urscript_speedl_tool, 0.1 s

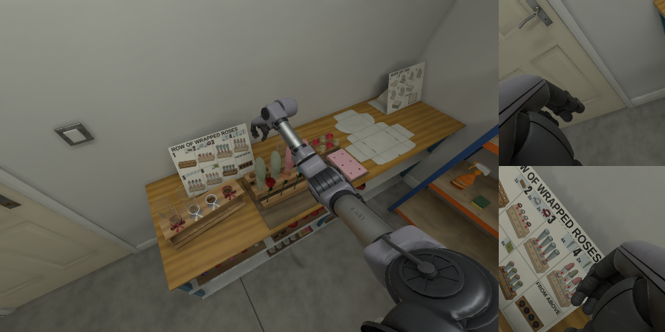R 48 619 652, 3 100 -1, -75 3 66, 23, tips 15 28 124, 22 66 125, 5 66 125, -11 40 66, -27 38 59. L -475 691 -131, 0 100 0, 74 0 -67, 96, tips 15 12 123, 26 -105 124, 5 -106 125, -16 -106 122, -40 -102 103. Base. Head -48 52. Camera 944, 0 79 61, 100 0 0

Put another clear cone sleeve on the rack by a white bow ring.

speedl(in_tool([0.000, 0.000, 0.000, 0.00, 0.00, 0.00]), a=5) # right
rq_move(194) # right
set_thumb([0.000, 0.000, 0.000]) # right
set_index([0.000, 0.000, 0.000]) # right
set_middle([0.000, 0.000, 0.000]) # right
set_ring([0.000, 0.000, 0.000]) # right
set_little([0.000, 0.000, 0.000]) # right
speedl(in_tool([0.000, 0.000, 0.000, 0.00, 0.00, 0.00]), a=5) # left
rq_move(0) # left
set_thumb([0.000, 0.000, 0.000]) # left
set_index([0.000, 0.000, 0.000]) # left
set_middle([0.000, 0.000, 0.000]) # left
set_ring([0.000, 0.000, 0.000]) # left
set_little([0.000, 0.000, 0.000]) # left
set_base([-0.087, -0.241, 0.00])
set_head([0.00, 0.00])
